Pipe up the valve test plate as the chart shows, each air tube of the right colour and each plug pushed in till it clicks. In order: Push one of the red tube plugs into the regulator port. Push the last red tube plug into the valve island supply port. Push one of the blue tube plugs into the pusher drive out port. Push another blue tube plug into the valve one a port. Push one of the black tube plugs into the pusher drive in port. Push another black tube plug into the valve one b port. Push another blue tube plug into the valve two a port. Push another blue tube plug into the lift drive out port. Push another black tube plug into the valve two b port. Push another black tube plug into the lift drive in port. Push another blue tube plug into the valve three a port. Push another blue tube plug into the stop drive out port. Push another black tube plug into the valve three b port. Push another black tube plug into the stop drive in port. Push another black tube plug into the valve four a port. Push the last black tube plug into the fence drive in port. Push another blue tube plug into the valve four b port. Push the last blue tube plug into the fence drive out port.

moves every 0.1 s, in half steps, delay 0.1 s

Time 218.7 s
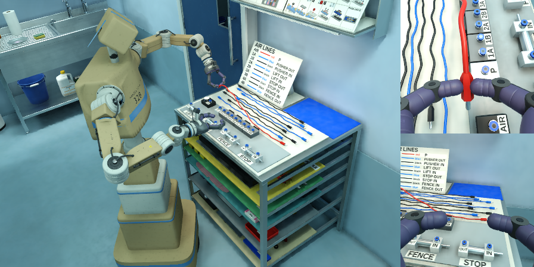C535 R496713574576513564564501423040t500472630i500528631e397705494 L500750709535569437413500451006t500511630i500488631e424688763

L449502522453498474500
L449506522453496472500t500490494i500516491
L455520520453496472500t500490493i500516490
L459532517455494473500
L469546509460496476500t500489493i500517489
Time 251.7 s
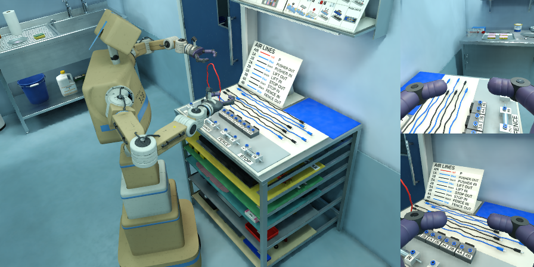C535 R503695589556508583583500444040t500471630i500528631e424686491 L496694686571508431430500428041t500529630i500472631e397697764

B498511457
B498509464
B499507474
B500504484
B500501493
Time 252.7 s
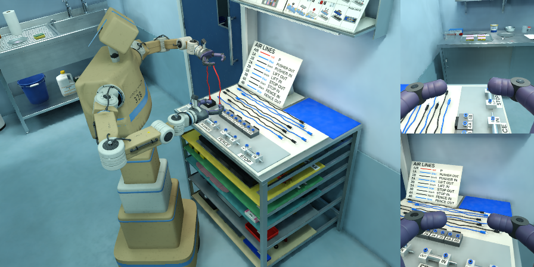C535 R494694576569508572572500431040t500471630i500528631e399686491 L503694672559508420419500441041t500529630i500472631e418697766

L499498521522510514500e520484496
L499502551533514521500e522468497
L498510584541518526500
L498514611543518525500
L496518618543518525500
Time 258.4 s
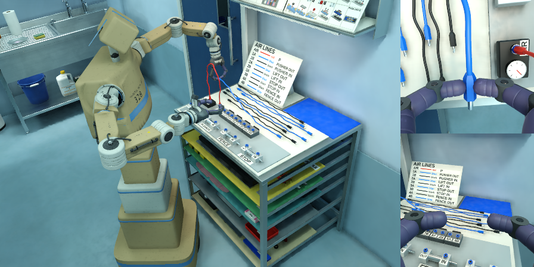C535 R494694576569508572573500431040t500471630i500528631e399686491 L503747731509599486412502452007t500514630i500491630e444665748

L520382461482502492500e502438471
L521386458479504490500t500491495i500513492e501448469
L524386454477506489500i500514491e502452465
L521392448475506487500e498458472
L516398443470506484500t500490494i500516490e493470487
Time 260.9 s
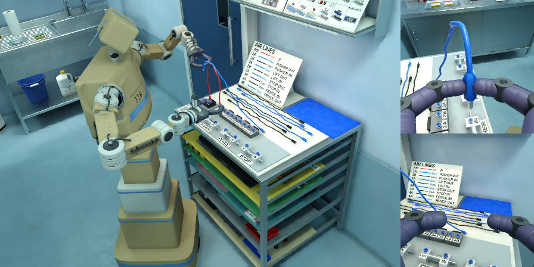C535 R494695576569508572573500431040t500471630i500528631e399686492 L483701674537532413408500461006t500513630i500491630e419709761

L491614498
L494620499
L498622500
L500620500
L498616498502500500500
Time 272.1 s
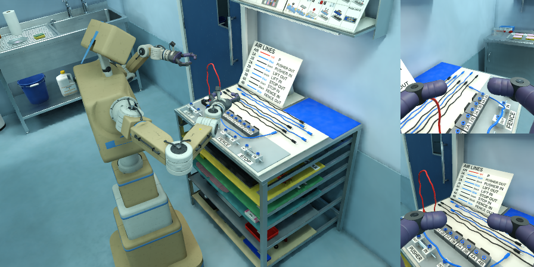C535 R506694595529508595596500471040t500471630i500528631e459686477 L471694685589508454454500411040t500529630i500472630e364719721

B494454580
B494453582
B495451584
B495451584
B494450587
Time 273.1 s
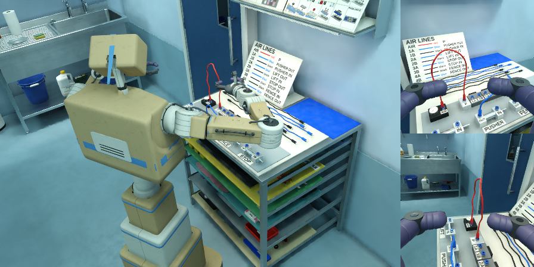C535 R507694626464508593593500536040t500471630i500528631e538686502 L424693675598509519519500402040t500529630i500472630e318719642

B494454579
B495456576
B495458573
B495461568
B495463564
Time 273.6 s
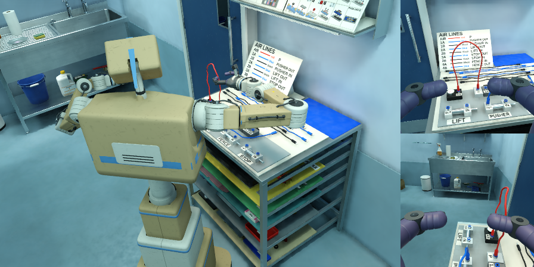C535 R500695639440508579580500561040t500471630i500528631e566686529 L407694662589509546546500411040t500529630i500472630e315719600

B495465560
B495467557
B496470551
B496474545
B497477540
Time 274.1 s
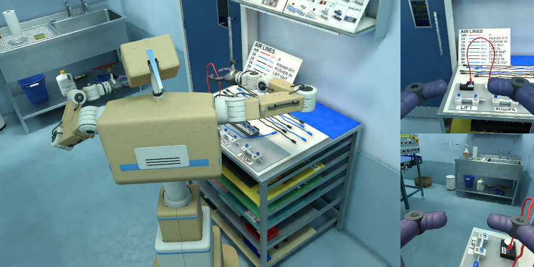C535 R494694646425508566566500575040t500471630i500528631e581686554 L398693651578509562562500422040t500529630i500472630e320719569

B497481533
B497485526
B498488522
B499491515
B499495508
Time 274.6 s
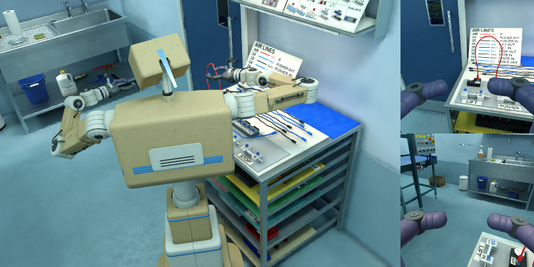C535 R489694650418508556556500583040t500471630i500528631e587686569 L393693643570509571571500430040t500529630i500472630e326719552

hold
hold
hold
hold
hold
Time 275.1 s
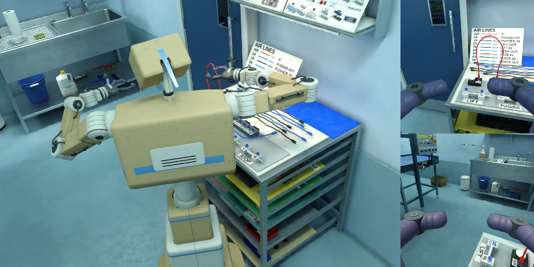C535 R489694650417508556556500583040t500471630i500528631e588686570 L393694642569509572572500431040t500529630i500472630e327719550

R499496496499494494500e495520505
R505496497496490491500e491540506
R512498497492490490500e490536508
R528496496487484480500e492508512
R551494491485476469500
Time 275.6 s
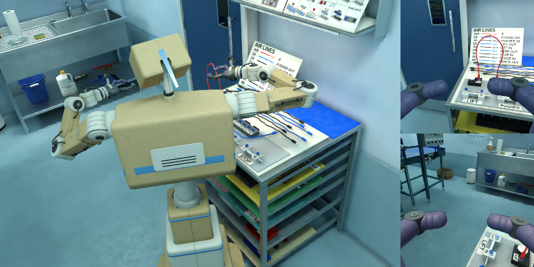C535 R491695649414516549550500587040t500471630i500528631e587692571 L393694642569509572572500430040t500529630i500472630e327719550

R580496484483470461500
R600500478483470459500
R599504476485472462500
R583510477489476468500e479442535
R571514480491478471500e478434531
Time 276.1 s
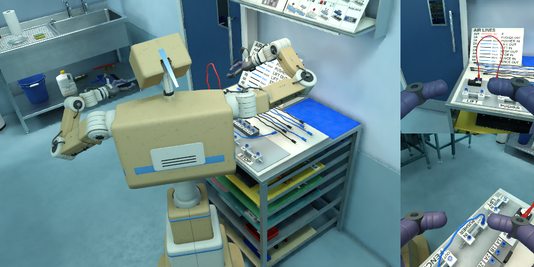C535 R514697644416549524527500596040t500471630i500528631e585682576 L393694642569509572572500431040t500529630i500472630e327719550

R565516481494480475500e479428523
R562522482496482474500e477422517
R564528484496482474500e474422514
R564532486499482476500e469424515
R574546481500480471500e462432521
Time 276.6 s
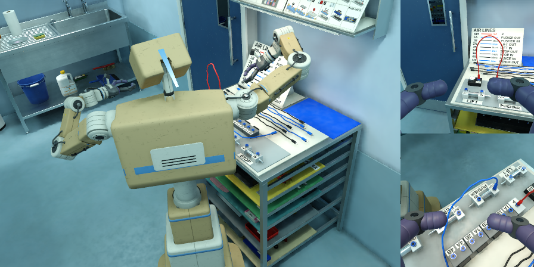C535 R531704640425566506509501600040t500471630i500528631e581664581 L393694642569509572572500431040t500529630i500472630e327719550

R583560477500476463500e458442524
R588574474503474458500e466458520
R582582473504474456500
R577590477506474452500
R570598482507474449500
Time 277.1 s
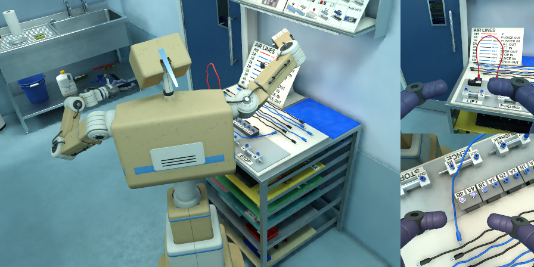C535 R553724633451587493487500599040t500471630i500528631e574653584 L393694642569509572572500430040t500529630i500472630e327719550

R556604485511476450500
R544612488513478450500e523550495
R529616493515480456500e517562504
R514616499514484462500e507564513
R504608499511488475500e503564514
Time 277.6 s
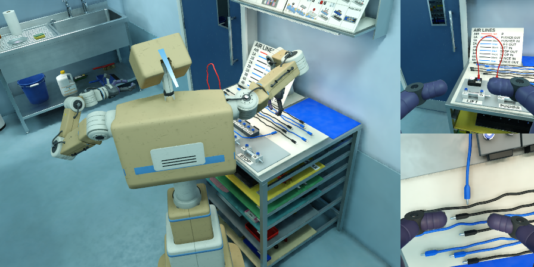C535 R567755631491600496467501595040t500471630i500528631e578663584 L393693642569509572572500430040t500529630i500472630e327719550

R501590496e497560513
R501570496e500548508
R501550496e497534507
R502526498e499520506
R500508498
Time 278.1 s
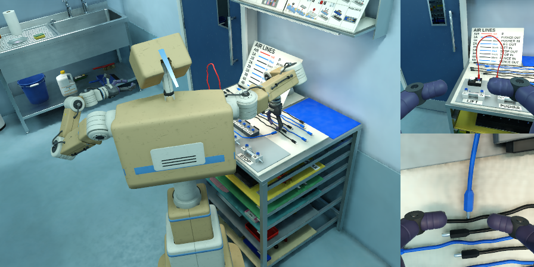C535 R567774631499600498464501593040t500471630i500528631e578676586 L393693643569509572572500430040t500529630i500472630e327719550

hold
hold
hold
hold
R495516497t500506500i500495500
R491532496
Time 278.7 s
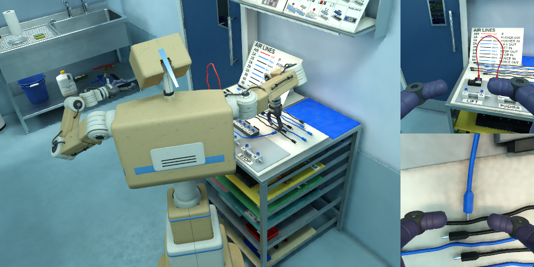C535 R567776631499600499464501593040t500471630i500528631e578677586 L393694642569509572572500430040t500529630i500472630e327719550

R493532497i500495500
R498524498t500503500i500495500
R500520498i500496500
R500518498t500502500
R500512498t500498499
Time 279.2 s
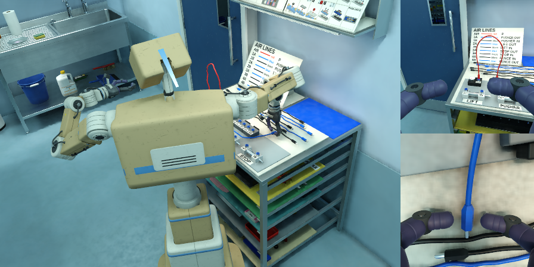C535 R566784631499600499464501593026t500478630i500521630e576681588 L393694642569509572572500430040t500529630i500472630e327719550

R500504498t500502498i500494497
R500500498t500500499i500498499
Rt500504499i500494498
Rt500501501i500503502
Rt500504501i500497502
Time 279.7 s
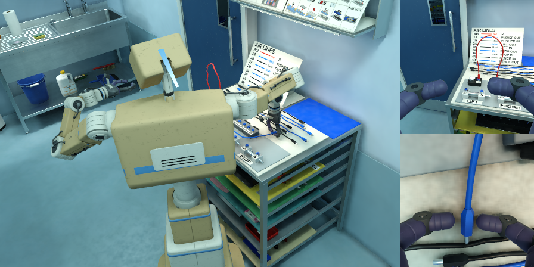C535 R566786631499600499464501593019t500480629i500516629e576683589 L393694642569509572572500430040t500529630i500472630e327719550

Rt500504501i500497502
Rt500504501
Rt500504500i500495500
Rt500504500i500495500
Ri500495500
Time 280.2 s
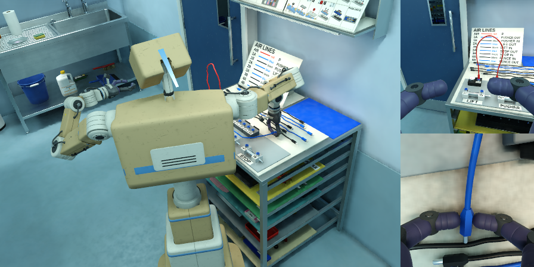C535 R566786631499600499464501593011t500485630i500513631e576683589 L393694642569509572572500430040t500529630i500472630e327719550

Rt500501498i500495496
Rt500505496i500489493
Rt500508494i500485489
Ri500487491
Rt500509496i500486492
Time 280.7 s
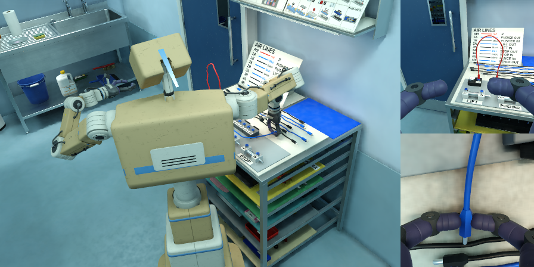C535 R566786631499600499464501593007t500486629i500510630e576683589 L393694642569509572572500430040t500529630i500472630e327719550

hold
hold
hold
hold
R502496498
hold
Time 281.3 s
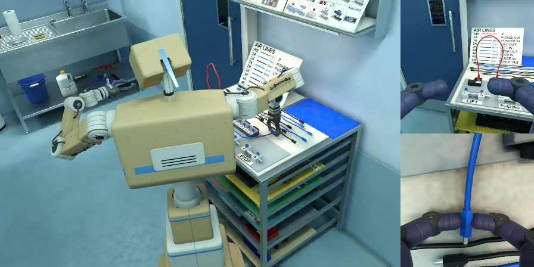C535 R566786631499600499464501593007t500487629i500510630e576683589 L393694642569509572572500430040t500529630i500472630e327719550

hold
hold
R500486498t500510495i500482488
R498472498i500481487
R497452497t500511494i500480487
R493432495500502500500
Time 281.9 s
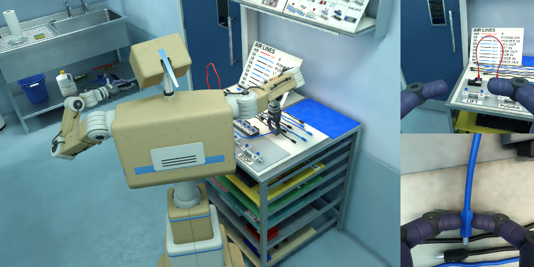C535 R567783631499600499464501593006t500487629i500510630e577681588 L393694642569509572572500430040t500529630i500472630e327719550

R484406491497506507500
R474388485493510516500e511452483
R462376486490514527500e505448487
R451378491486518538500e497448495
R445384502486522546500e492454500
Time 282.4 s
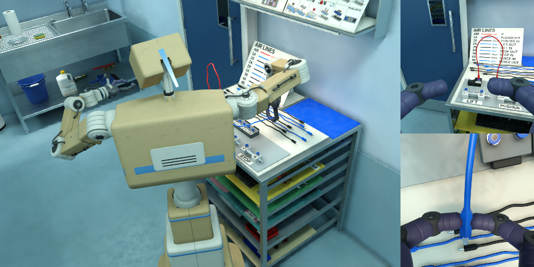C535 R562761629491600498469500595006t500487629i500510630e581671582 L393693642569509572572500430040t500529630i500472630e327719550

R441388511487524550500e487458505
R443404521491524549500e486472509
R445414531493524551500e488486511
R447432538495526552500
R445444547497528552500
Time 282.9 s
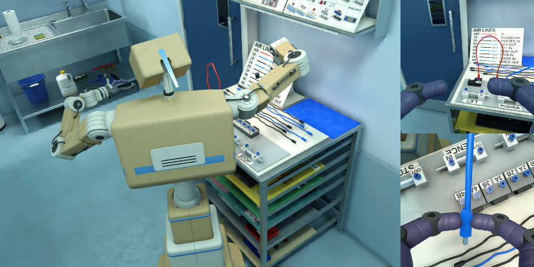C535 R546733632451587495490500599006t500487629i500510630e579662582 L393694642569509572572500430040t500529630i500472630e327719550

R443456550501528551500
R445466547505528550500
R445476549509532549500
R449482548510532547500
R460488540511528541500
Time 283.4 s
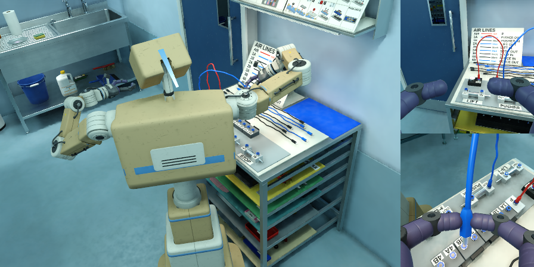C535 R529720647417553514517501599006t500487629i500510630e583673579 L393694642569509572572500430040t500529630i500472630e327719550

R473494527511522530500
R485498514506514519500
hold
R498498498
hold
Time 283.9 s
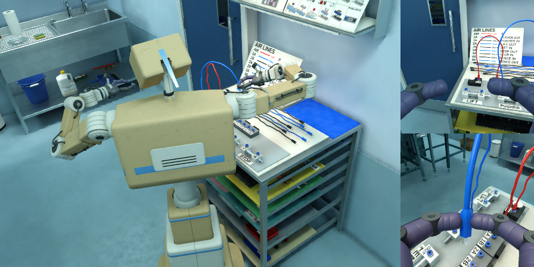C535 R522718655410533530532501595006t500487629i500510630e587683573 L393694642569509572572500430040t500529630i500472630e327719550

hold
hold
hold
B501500500
B506503500
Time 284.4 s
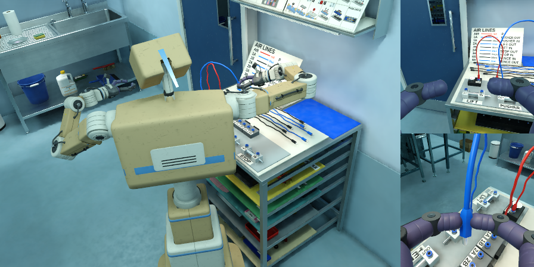C535 R522718655410532530532500595006t500487629i500510630e587683573 L393694642569509572572500430040t500529630i500472630e327719550

B515509499
B524514497
R493498504500500500500 B532518496
B536520496
B539522496
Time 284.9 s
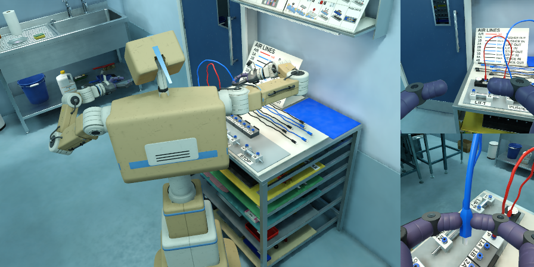C535 R516718665411532531533501594006t500487629i500510630e580683582 L386694654570509571571500430040t500529630i500472630e321719560

B539522496
B537521496
B533519496
B525514497
B516509499
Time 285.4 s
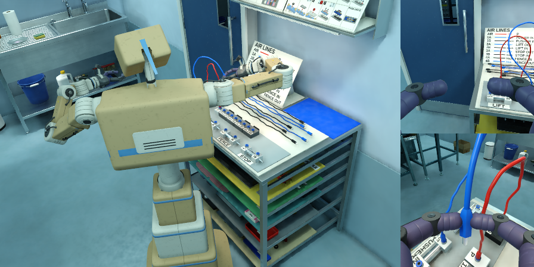C535 R505718683411532533535501594006t500487629i500510630e568683598 L375694673571509570570500429040t500529630i500472630e308719581

B507504500
R503496493
hold
hold
hold
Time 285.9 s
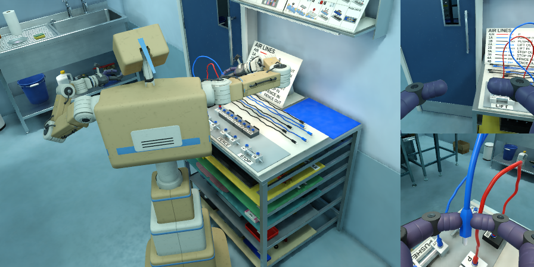C535 R504718684411532533535500594006t500487629i500510630e566683601 L374693675571509570570501429040t500529630i500472630e306719585

hold
hold
hold
hold
hold
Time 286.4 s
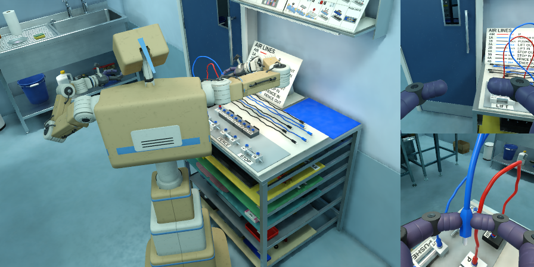C535 R503718685411532533535500594006t500487629i500510630e566683601 L374693675571509570570500429040t500529630i500472630e306719585

hold
hold
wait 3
R494498501504506509500
R491504504508512519500
R489524507510516524500
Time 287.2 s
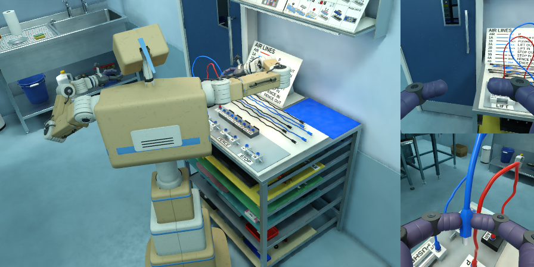C535 R503718685411528536537500593006t500487629i500510630e566684601 L374694676571509570570500429040t500529630i500472630e306719585

R490548508512516524500
R493578506508512517500
R497602503
R500618498
R501616496
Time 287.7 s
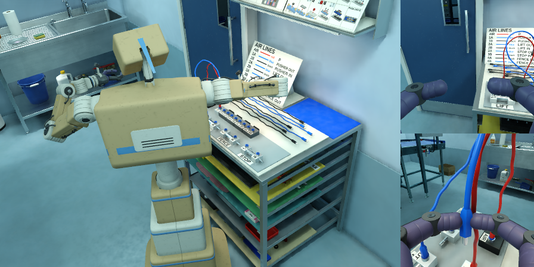C535 R501737688412513545545501589006t500487629i500510630e564697600 L374694676571509570570500429040t500529630i500472630e306719585

R500604492
R498584492
R497562495
R498544498
R500522498
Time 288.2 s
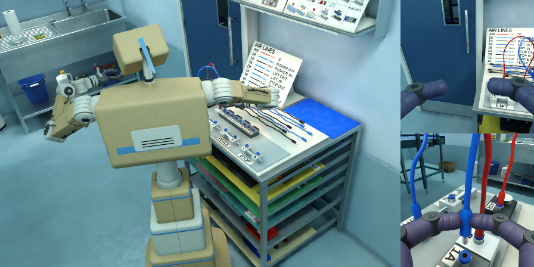C535 R501761687412512545546501589006t500487629i500510630e555713605 L374694675571509570570500429040t500529630i500472630e306719585

hold
hold
R500496498
hold
hold
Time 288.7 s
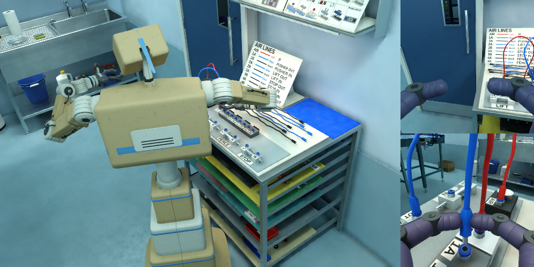C535 R501763687412513545546501589006t500487629i500510630e553715605 L374694675571509570570500429040t500529630i500472630e306719585

hold
hold
Rt500511495i500480486
hold
hold
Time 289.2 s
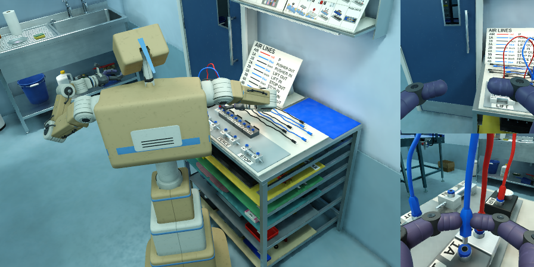C535 R501763687412513545546501589006t500487629i500510630e553715606 L374694675571509570570500429040t500529630i500472630e306719585

hold
R500504498t500512494i500480485
R500512498i500479485
R496514499t500512493
R492512502
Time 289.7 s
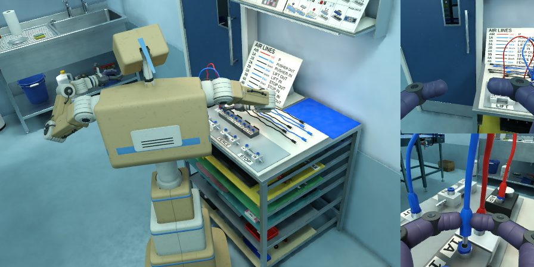C535 R501765687412513545546501589006t500487629i500510630e552716606 L374694675571509570570500429040t500529630i500472630e306719585

R494510501
R500506498
R503506495
R503508495
R503510497
